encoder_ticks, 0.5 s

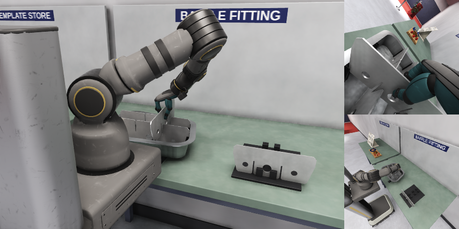R joints 67 59 69 108 -16 46 -93, 448 29 127, 11 7 -99, -1 100 7, 0, tips 12 33 104, 20 42 106, 5 43 105. Torso joints 591. Base. Camera -422 -402 483, 86 39 -34, 41 -91 0
2813,2716,2829,3282,1864,2575,994,0,12,33,104,20,42,106,5,43,105,591,0,0,2048

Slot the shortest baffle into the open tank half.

2755,2746,2785,3231,1853,2586,1003,0,16,61,89,15,27,98,3,30,97,591,0,0,2048
